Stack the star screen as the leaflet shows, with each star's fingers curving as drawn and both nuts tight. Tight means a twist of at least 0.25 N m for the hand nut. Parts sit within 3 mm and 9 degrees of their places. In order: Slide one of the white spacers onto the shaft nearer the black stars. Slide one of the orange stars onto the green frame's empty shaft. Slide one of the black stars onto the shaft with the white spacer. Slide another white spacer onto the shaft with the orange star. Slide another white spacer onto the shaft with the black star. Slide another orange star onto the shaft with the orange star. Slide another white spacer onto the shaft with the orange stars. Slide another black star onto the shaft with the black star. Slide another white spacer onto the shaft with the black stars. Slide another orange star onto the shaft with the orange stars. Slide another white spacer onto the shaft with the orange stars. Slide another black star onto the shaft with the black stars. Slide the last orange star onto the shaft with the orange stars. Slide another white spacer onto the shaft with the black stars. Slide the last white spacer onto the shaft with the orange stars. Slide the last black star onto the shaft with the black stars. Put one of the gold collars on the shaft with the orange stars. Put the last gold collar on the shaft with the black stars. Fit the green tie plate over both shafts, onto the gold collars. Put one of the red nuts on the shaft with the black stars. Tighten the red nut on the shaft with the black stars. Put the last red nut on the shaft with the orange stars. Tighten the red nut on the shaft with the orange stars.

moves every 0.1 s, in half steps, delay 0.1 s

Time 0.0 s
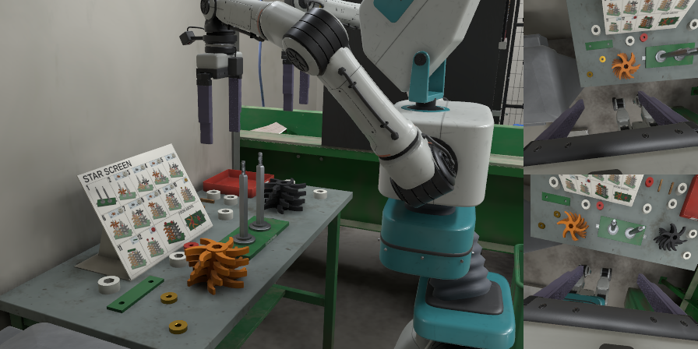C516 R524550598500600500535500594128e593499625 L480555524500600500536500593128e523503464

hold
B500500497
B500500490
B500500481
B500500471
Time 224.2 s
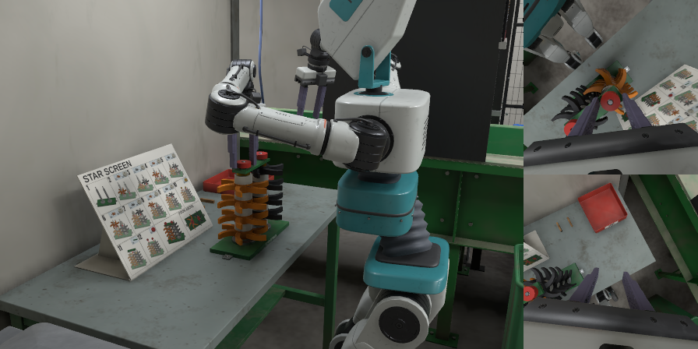C516 R539572688487597523587500550057e608530711 L488592609500600500419500442055e482542536

L495424443490472492500e524424462
L494432423491468490500e527432444
L494446413491468490500e527446433
L494458406491468488500e522464427
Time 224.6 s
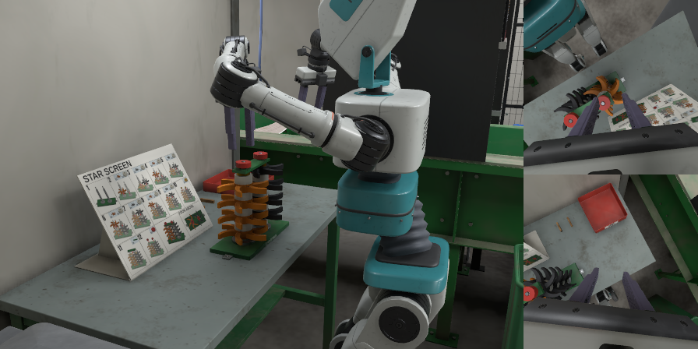C516 R539572688487597523587500550057e608530711 L487577598506600494431500428055e487526529

L493468402491468488500e523474425
L492480399491468488500e520490422
L493492402491470488500e515506424
L494510417493474489500e509518435
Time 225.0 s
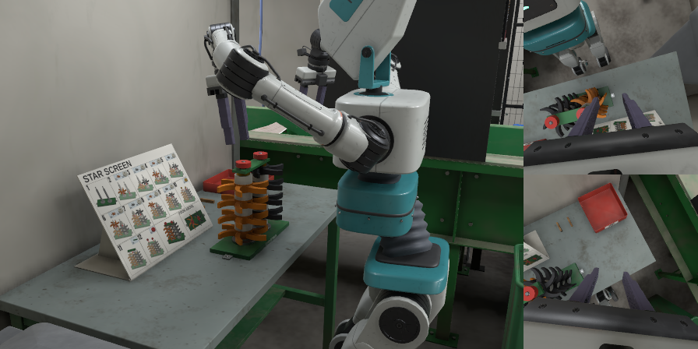C516 R539572688487597523587500550057e608531711 L486569577516598492451501413055e492521511

L495522438495478492500e505522451
L499516468496488494500
L500506489
hold
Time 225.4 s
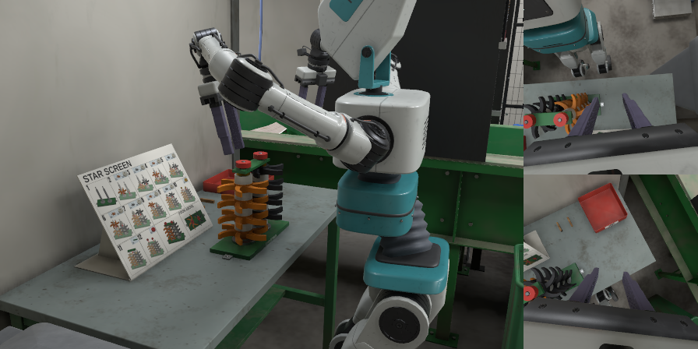C516 R539572688487597523587500550057e608531711 L485572563524597492466501406055e494524500

hold
hold
hold
hold
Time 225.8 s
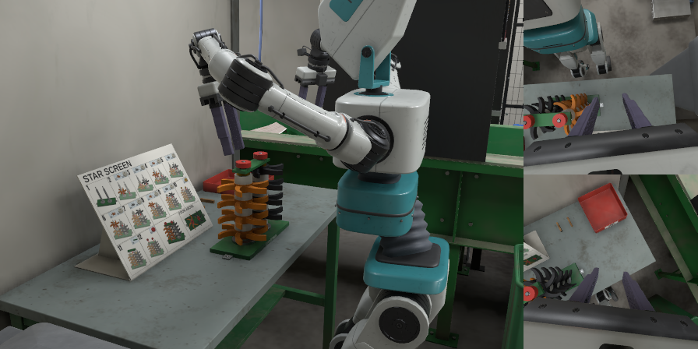C516 R539572688487596523587500550057e608530711 L485572562524597491465500406055e494525500

hold
hold
hold
hold
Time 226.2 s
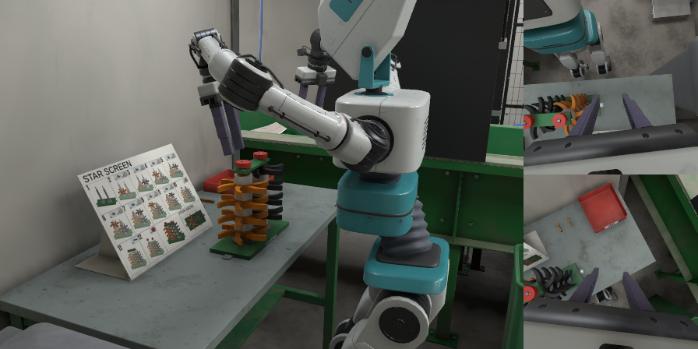C516 R539572688487596523587500550057e608530711 L485572562524597491465500406055e494524500

hold
hold
hold
hold
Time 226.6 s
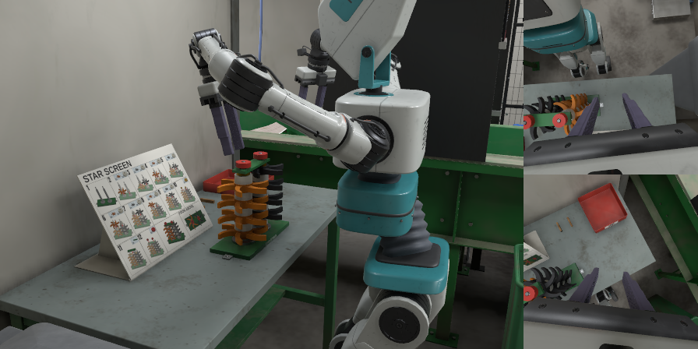C516 R539572688487596523587500550057e608530711 L485572563524597491465500406055e494524500

done
